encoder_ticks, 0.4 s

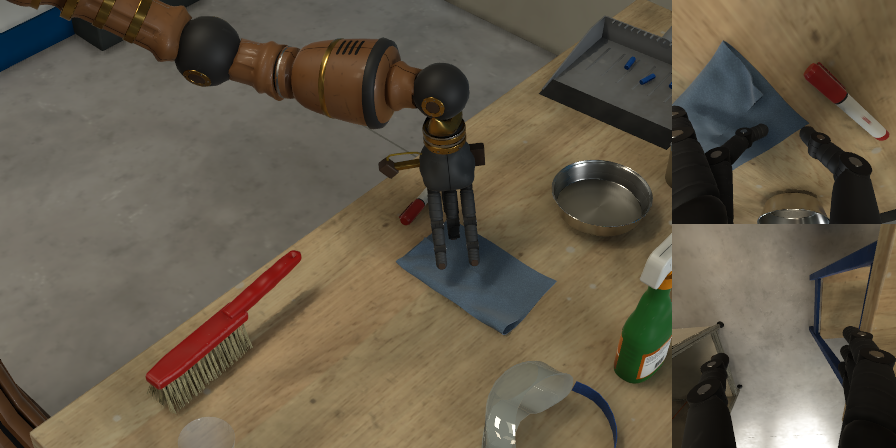R joints 53 0 61 0 -114 -90, 699 -236 1004, 0 0 -100, 0 100 0, 126, tips 0 -75 145, 23 74 147, 0 74 147, -23 74 147. L joints 45 34 46 -159 90 113, 636 600 912, 9 7 -99, -71 70 -1, 36, tips 0 28 145, 23 -103 129, 0 -26 147, -23 -103 129. Torso joints 807. Camera 1366 -373 2056, -51 51 -69, 72 70 -1
2647,2048,2747,2048,750,1024,126,0,-75,145,23,74,147,0,74,147,-23,74,147,2566,2436,2575,243,3073,3328,36,0,28,145,23,-103,129,0,-26,147,-23,-103,129,807

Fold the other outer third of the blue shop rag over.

2648,2047,2745,2047,751,1024,126,0,-75,145,23,74,147,0,74,147,-23,74,147,2562,2429,2549,240,3043,3323,36,0,28,145,23,-102,129,0,-25,147,-23,-102,129,807
